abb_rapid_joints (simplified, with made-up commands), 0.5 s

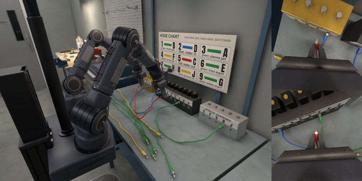R joints -33 48 -12 85 -32 44 59, 569 -33 114, 33 -9 -94, -25 -97 0, 12. L joints 6 40 3 85 -43 42 38, 596 295 87, 28 14 -95, 29 -96 -6, 12. Torso joints 530. Base. Camera -25 -769 575, 43 81 -41, 87 -49 -7
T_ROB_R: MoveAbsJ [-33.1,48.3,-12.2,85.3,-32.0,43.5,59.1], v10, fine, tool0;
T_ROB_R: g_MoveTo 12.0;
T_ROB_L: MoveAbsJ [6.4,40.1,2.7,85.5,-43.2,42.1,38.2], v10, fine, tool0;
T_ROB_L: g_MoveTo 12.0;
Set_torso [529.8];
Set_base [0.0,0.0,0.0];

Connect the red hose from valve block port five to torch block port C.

T_ROB_R: MoveAbsJ [-29.1,56.9,-6.7,77.8,-33.0,39.8,47.3], v150, fine, tool0;
T_ROB_R: g_MoveTo 0.0;
T_ROB_L: MoveAbsJ [17.6,41.5,10.9,85.1,-40.4,35.9,16.5], v100, fine, tool0;
T_ROB_L: g_MoveTo 0.0;
